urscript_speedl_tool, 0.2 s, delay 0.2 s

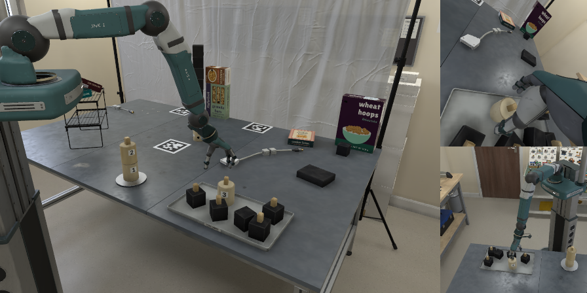R -1 566 1138, -12 99 -2, 89 11 44, 86, tips 15 -4 124, 21 97 125, 4 97 125. Base. Camera 730, 1 39 92, 100 -1 0

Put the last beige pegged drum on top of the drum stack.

speedl(in_tool([-0.050, 0.054, 0.026, -0.01, 0.05, 0.10]), a=5)
rq_move(27)
set_thumb([0.000, 0.000, 0.000])
set_index([0.000, 0.000, 0.000])
set_middle([0.000, 0.000, 0.000])
set_base([0.000, 0.000, 0.00])
